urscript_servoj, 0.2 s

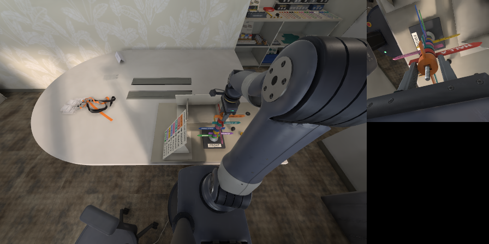R joints 10 17 104 0 60 80, 404 -60 296, -1 0 -100, 100 0 -1, 42. Torso joints 545. Base. Head 0 56. Camera 11 153 818, 56 0 -83, 0 -100 0
servoj([0.1741, 0.2936, 1.8123, -0.0005, 1.0410, 1.3983])
rq_move(156)
set_torso([0.545])
set_base([0.000, 0.000, 0.0000])
set_head([-0.0015, 0.9791])

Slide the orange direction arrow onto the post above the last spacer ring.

servoj([0.1741, 0.2939, 1.8124, -0.0011, 1.0401, 1.3986])
rq_move(142)
